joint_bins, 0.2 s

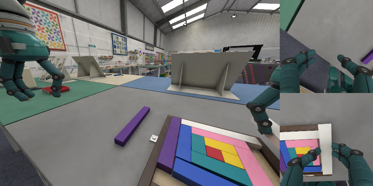R joints 118 76 -119 121 -78 59 -10, 383 -254 85, 0 1 -100, -36 -93 0, 25, tips 0 -22 145, 12 20 147, -12 20 147. L joints 82 84 -69 112 -82 85 -28, 416 317 131, 0 0 -100, 26 -96 0, 57, tips 0 38 145, 12 -36 147, -12 -37 147. Torso joints 482. Base. Camera 201 11 219, 94 11 -33, 11 -99 0

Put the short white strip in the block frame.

125 119 132 118 131 128 120 20 128 128 128 128 128 128 128 128 128 128 128 128 127 128 128 128 117 128 128 128 128 128 128 128 128 128 128 122 130 123
